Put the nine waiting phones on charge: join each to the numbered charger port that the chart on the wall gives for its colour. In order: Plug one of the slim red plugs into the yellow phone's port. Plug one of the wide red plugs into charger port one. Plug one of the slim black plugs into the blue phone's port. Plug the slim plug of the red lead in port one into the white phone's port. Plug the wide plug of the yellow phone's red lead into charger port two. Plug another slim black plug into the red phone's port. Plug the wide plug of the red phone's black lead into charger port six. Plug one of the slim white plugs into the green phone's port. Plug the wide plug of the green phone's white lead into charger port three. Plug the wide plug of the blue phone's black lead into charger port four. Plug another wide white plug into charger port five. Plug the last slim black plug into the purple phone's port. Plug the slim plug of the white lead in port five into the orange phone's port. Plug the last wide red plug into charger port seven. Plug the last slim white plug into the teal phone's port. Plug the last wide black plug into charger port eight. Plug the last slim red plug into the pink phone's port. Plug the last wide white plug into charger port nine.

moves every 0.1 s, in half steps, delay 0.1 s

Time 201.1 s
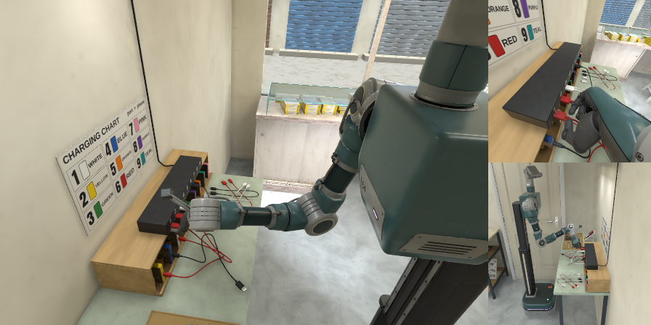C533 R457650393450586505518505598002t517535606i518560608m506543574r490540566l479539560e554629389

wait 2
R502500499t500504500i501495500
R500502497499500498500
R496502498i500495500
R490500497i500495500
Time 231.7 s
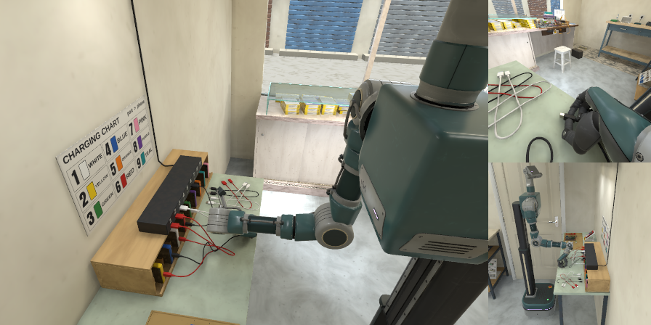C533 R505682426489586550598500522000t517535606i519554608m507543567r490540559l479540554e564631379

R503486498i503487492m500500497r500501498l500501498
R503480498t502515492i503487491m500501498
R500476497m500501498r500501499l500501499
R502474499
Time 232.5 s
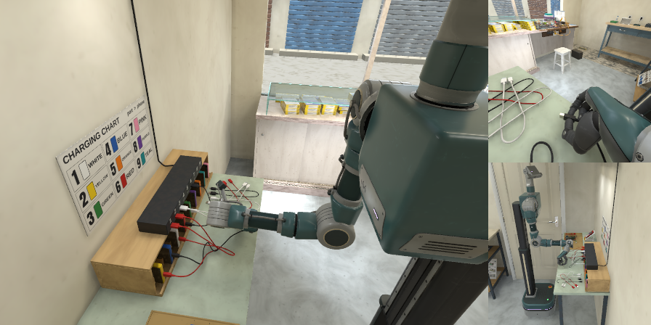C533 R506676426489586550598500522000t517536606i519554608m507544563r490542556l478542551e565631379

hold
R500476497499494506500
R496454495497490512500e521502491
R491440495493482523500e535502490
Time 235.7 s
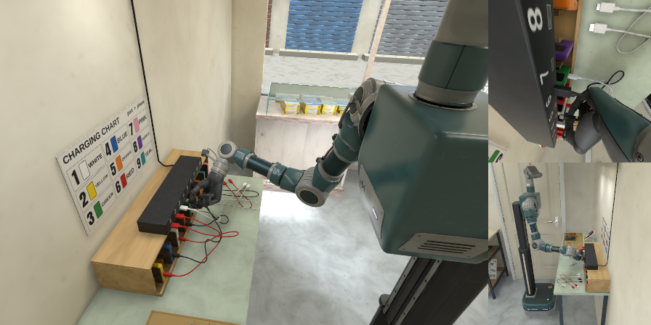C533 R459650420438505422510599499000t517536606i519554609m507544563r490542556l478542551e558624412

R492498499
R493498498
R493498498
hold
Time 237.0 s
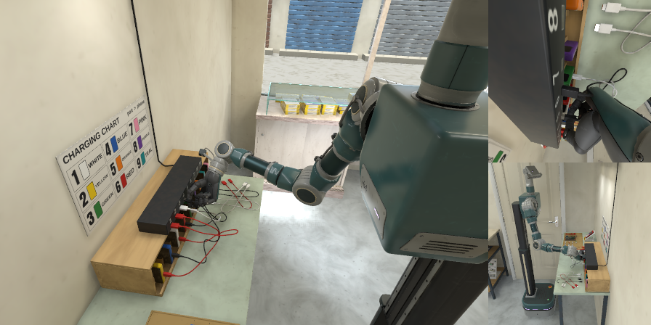C533 R457650420437505422510599499000t516536606i519554609m507545563r490543556l478542551e555623413

hold
R496498498
R496496501
hold
R494496502
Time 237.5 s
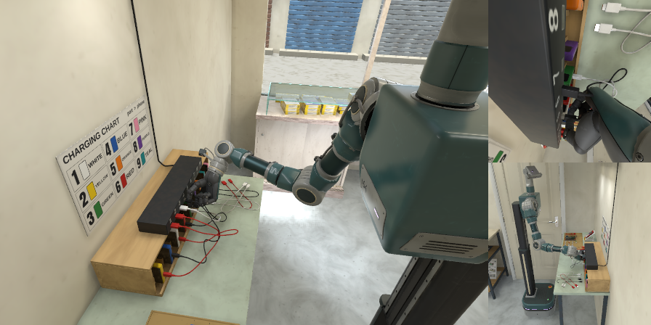C533 R457649420437505422510599499000t516536606i519554609m507545563r490543556l478542551e555623413

hold
R491496502
hold
hold
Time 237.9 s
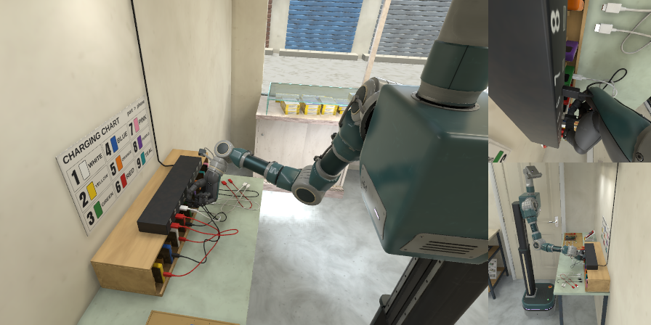C533 R457649420438505422511599498000t516536606i519554609m507545563r490543556l478542551e555623413

R491496502
R490494503
R488494504
R487494503
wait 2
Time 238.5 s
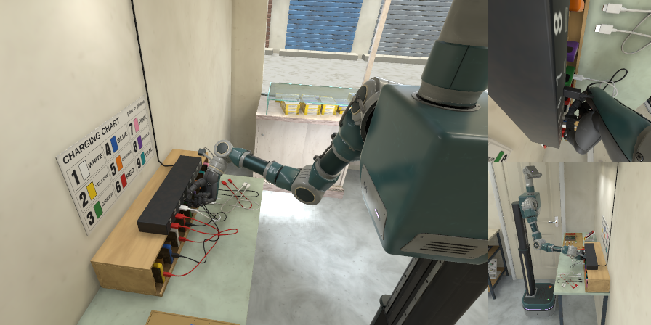C533 R456649421437505422511599498000t515537606i519554609m507545563r490543556l478542551e554622413

hold
hold
hold
hold
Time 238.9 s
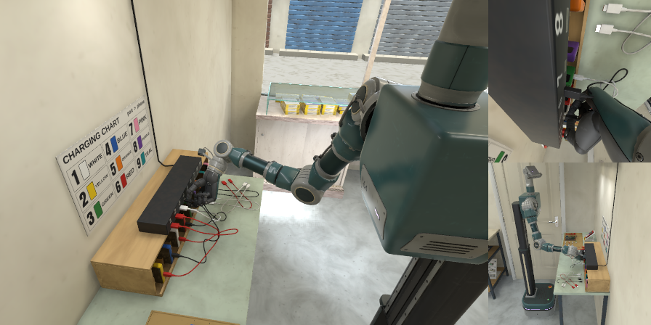C533 R456649421437505422511599498000t515537605i519554609m507545563r490543556l478542551e554622413

hold
hold
hold
hold
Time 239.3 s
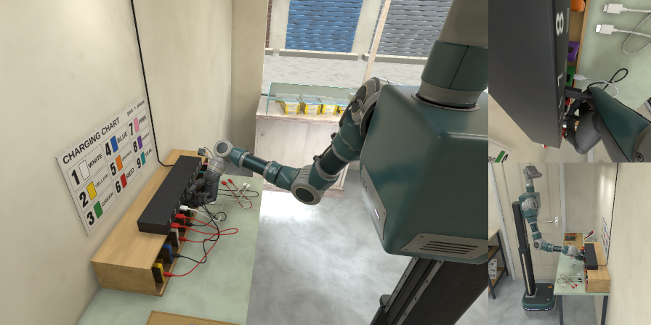C533 R456649421437505422511599498000t515537605i519554609m507545563r490543556l478542551e554622413

hold
R488496502
R486498501
R484498502
R481498502
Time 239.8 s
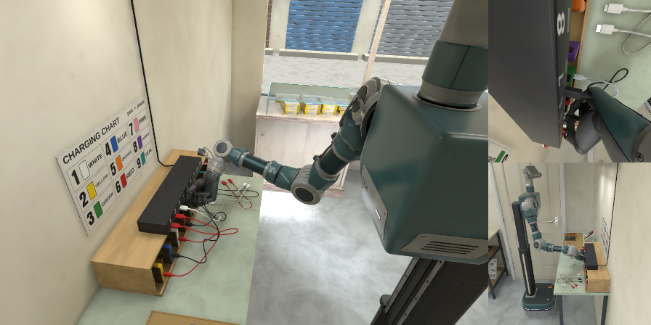C533 R456649421437505422511599498000t514537605i519554609m507545563r490543556l478542551e554622413

R482496504
R484496502
hold
hold
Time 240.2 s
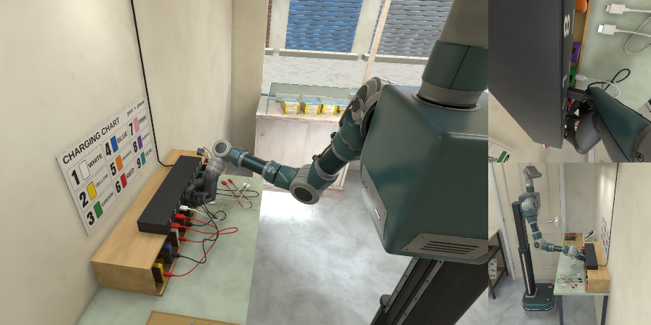C533 R455649421437505422511599498000t514537605i519554609m507545563r490543556l478542551e553622413

R484496502
R481496502
hold
hold
R491496502t504515492i503484489
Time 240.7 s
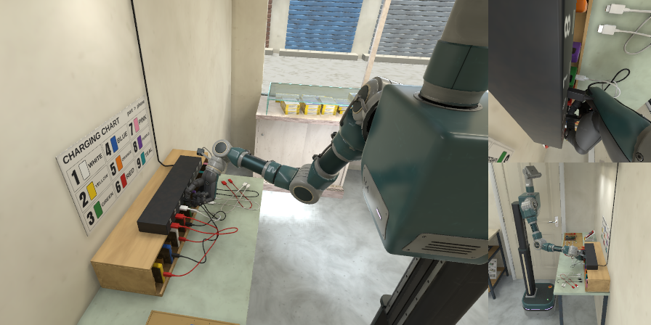C533 R455649421437505422511599498000t514537605i519555609m507545563r490543556l478542551e553622414

R498494501t502505498i501494497
R501494502t500499500i500501500
R504496502t500498500
R511496507t500498500i500502500
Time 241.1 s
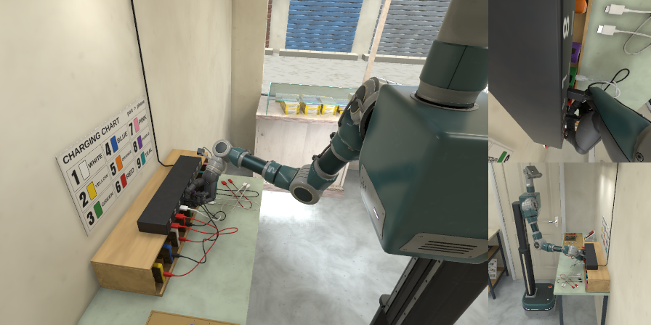C533 R455649421437505423511599498000t514537605i519555609m507545563r490543556l478542551e554622413

R518496514t500497500i500502500
R529494520t500494501i499507499m500499502r500499501l500499501
R540492522t502496500i499507498m500499505r500498504l500500503
R550488519t503499501i499504499m500500506r500499503l501498505
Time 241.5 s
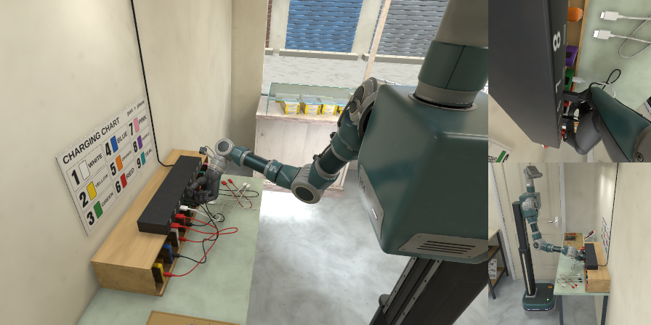C533 R458649424437505422510599498005t514532606i519559609m507545563r490542556l478542552e556622415

R554482513t503501500m500500506r500499507l500499503
R556474512507498499500m500500505l501498503
R556472512517498499500m500499505r500499505l501499503
R561474516533498497500r500500502
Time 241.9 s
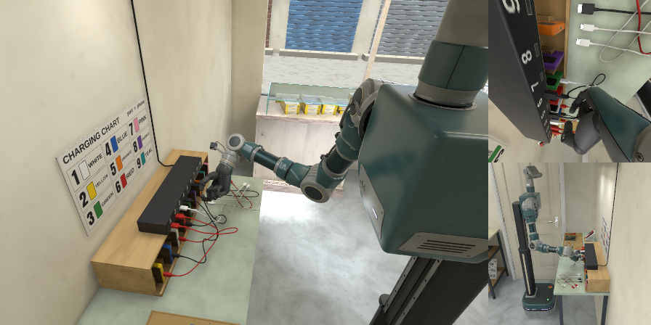C533 R468646428438507422511599500008t517531606i518563608m507544571r490540564l478540556e564623416

R565478520545498495500r500500501l500500502
R562486527555496495500
R553496532557496495500
R543504532559496494500
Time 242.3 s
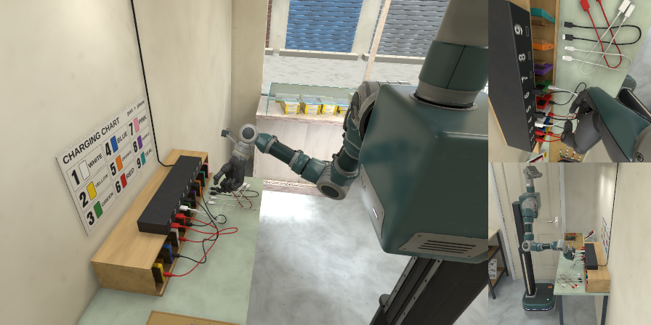C533 R481642433439531427513595529007t517531606i518563608m507543574r490540566l478539559e578621419

R532512531559498494500
R522520531560498496500
R514528530560498496500
R505534532560498496500
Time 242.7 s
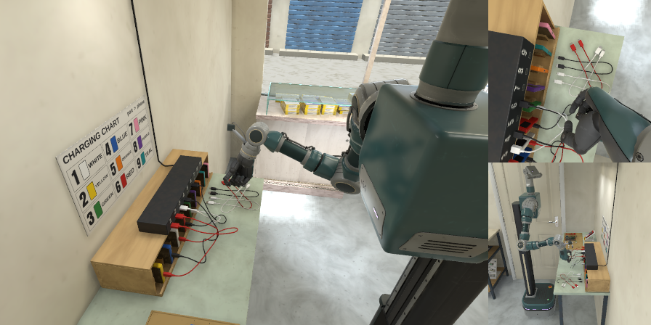C533 R488646440443561445516574565007t517531606i518563608m507543574r490540566l478539559e588618422

R495540532559498494500
R485550532557498495500
R475556530557498495500
R468564528553498496500e475514484
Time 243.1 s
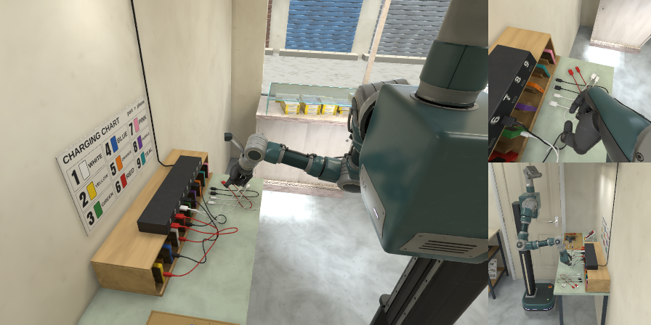C533 R487655449446580473516541590007t517531606i518563608m507543574r490540566l478539559e590618421

R464568526549498497500e466516483
R466568519539498497500e463518479
R470564511529500498500e463518476
R478556505517500499500e465514479
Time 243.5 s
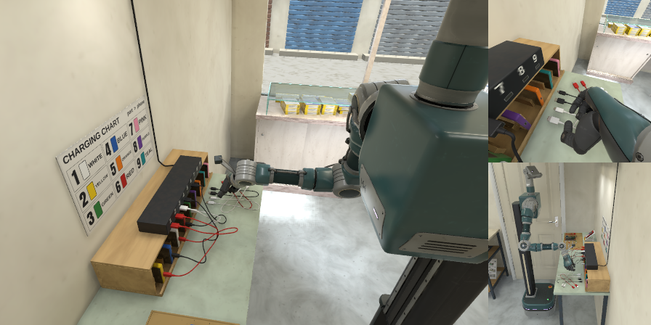C533 R481668455449586500515508599007t517531606i518563608m507543574r490540566l478539559e584621418

R484546500510500500500e473510485
R493526498
hold
R502500499
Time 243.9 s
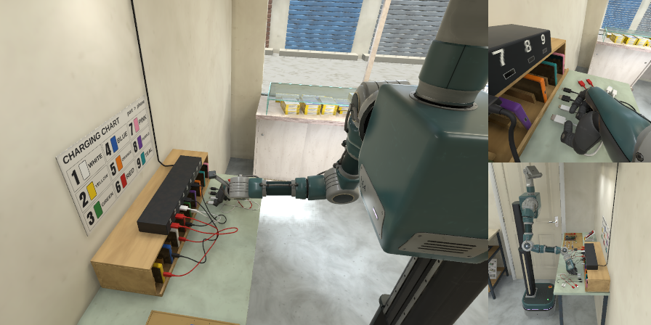C533 R477677456450586508514499599007t517531606i518563608m507543574r490540566l478539559e579623414

hold
R499500498t500497500i500502499
R486508498512498498500i500503499
R474516500523494497500
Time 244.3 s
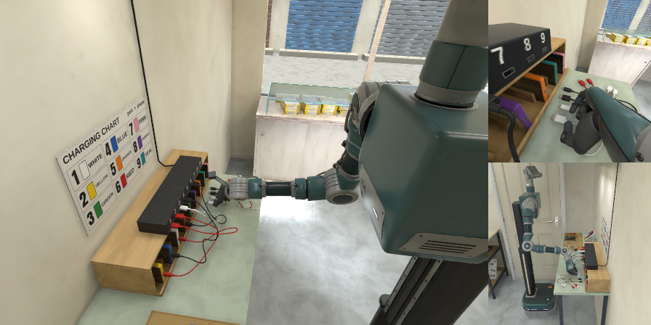C533 R476678457449586508515499599009t517530606i518564608m507544574r490540566l478539559e579623414

R474520500523494497500
R482518499516498498500
R493514498
R501508494t500499500
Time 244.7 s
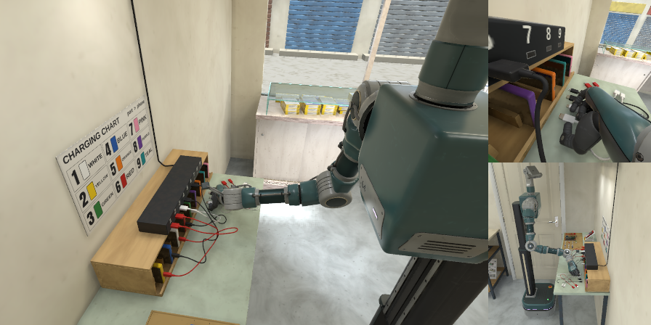C533 R471682457451585519511485598011t517529606i518566607m507544574r490540566l478539559e573625412

R504504486
R503504478
R500502472t499498501
R502502470
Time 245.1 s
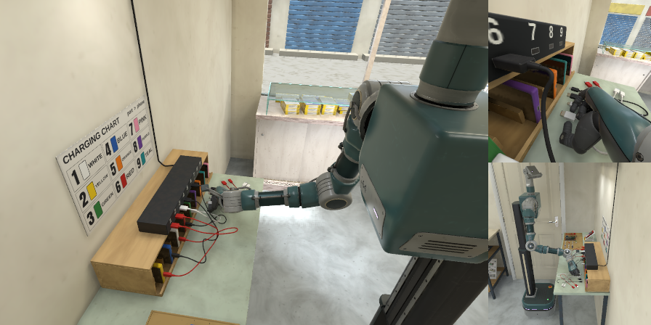C533 R471682455451585519512485598011t518529605i518566607m507544574r490540566l478539559e572625410

R504506479487500503500t499497502
R504508489474500503500
R503510498476500501500t498497502e505494519
R503508498486500501500e501494514
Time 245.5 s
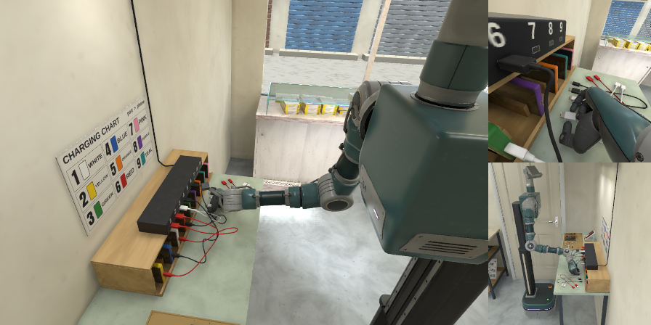C533 R471683452450586509512496599011t519529606i518566607m507544574r490540566l478539559e573626409

Rt498497502
Rr500500501l501500501
Rt497496502
hold
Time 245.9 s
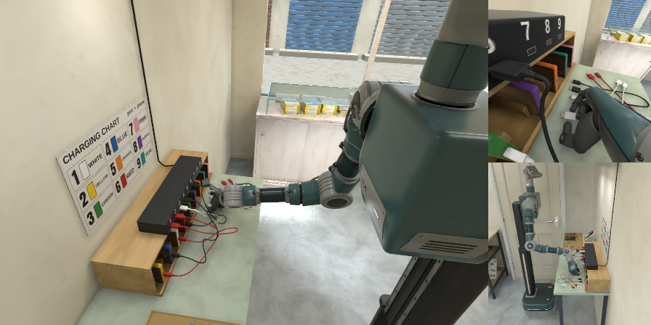C533 R471683452449586506512500599011t518529606i518566607m507544574r490540566l479539560e573625411

Rt498500501i500498501
R503508495t499503500i500496500
Ri500495500
Rt500504500i501495500
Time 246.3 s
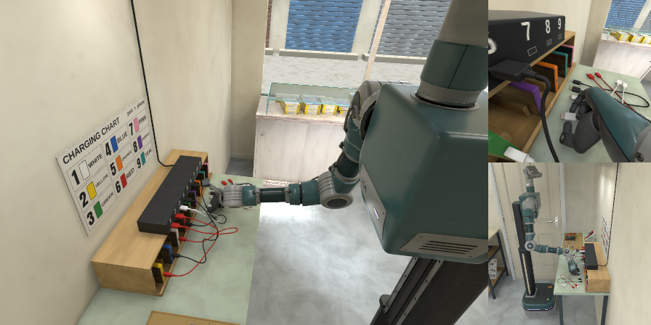C533 R471683451449586506512500599009t518530606i518564608m507544574r490540566l479539560e573625411

Ri500496500
Rt499501500i500500501
Rt499501499i500497499m500500499r500500499l500500499
Rt500505497i501494497m500500497r500500497l500500497
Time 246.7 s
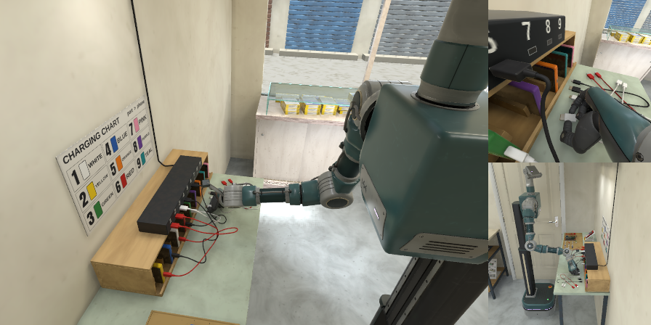C533 R471683452449586506512500599006t518531606i518561608m507544574r490540566l479539560e573625411

Rt500508497i501492497
Rm500500497r500500497l501500497
Rm500500497r500500497
Rm500500497r500500497l501500498
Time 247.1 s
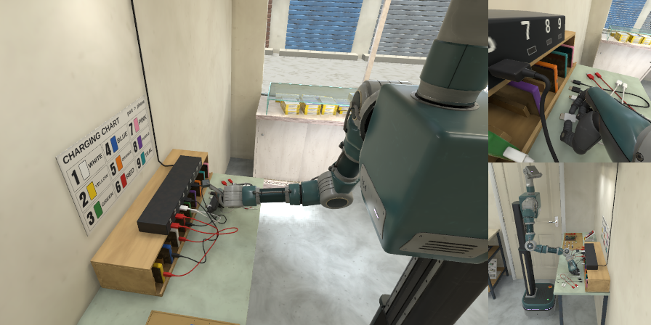C533 R471683452449586507512499599005t519532606i518560607m507544570r490540563l479539556e573625411

Ri502492497m500500497r500500497l500500498
hold
R502504496i501492497m500500497r500501497l500500498
R502496496
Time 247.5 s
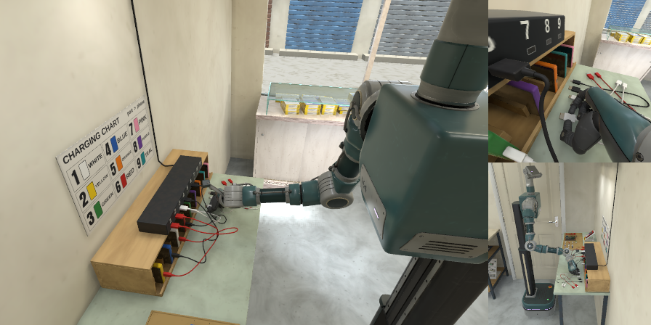C533 R471683452449586507512500599004t519533606i519560607m507544567r490540560l479539554e574625411

R502488496m500500497r500501498l500501498
R502480496m500501498r500501498
R502474499t500505498i501494498m500501498
R502474499t500504498i501495498r499502499l500501499
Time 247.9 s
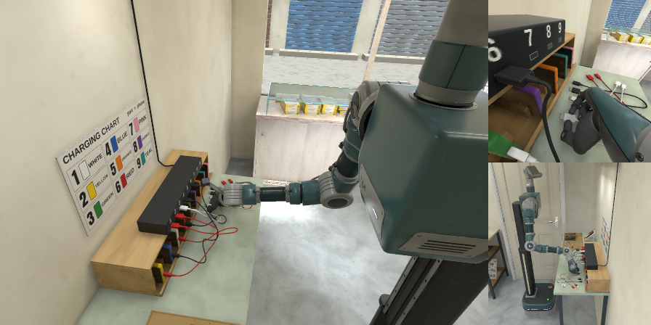C533 R471680451449586506512500599004t518533607i518560608m507544564r490541557l479540552e574625411

R502478499m500500501r499501500l500501500
Rr500501501
Rr500500501
hold
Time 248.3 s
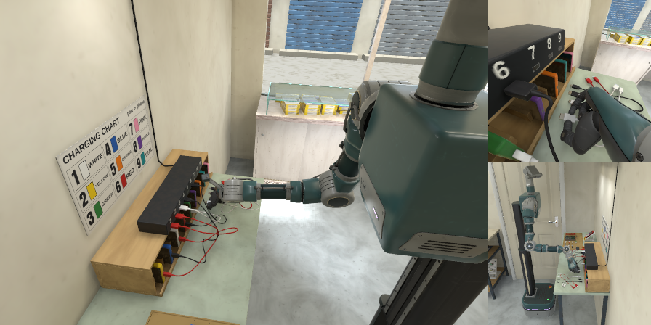C533 R471677451449586506512500599005t518532607i518560608m507545564r490542557l478541552e575625412

R502498499
hold
hold
R502498499
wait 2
R522490498
R540480496
R555464489500502497500e553490512
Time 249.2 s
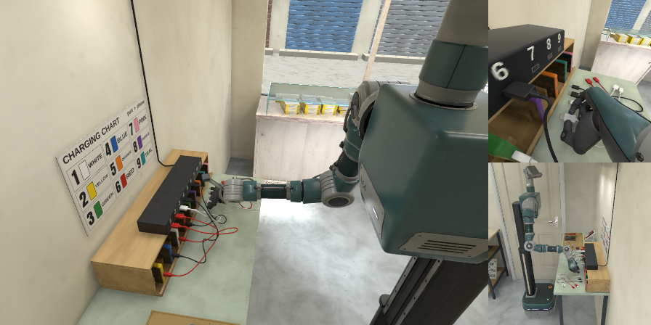C533 R472677452449586506512500599005t518532607i518560608m507545564r490542557l478541552e576624412

R555448479499504496500
R544432465499504493500m500500501l501500501
R524424453499506493500i501494497m499500500
R497420444500506490500t500506497m500500499r500501499l500500499e478508492
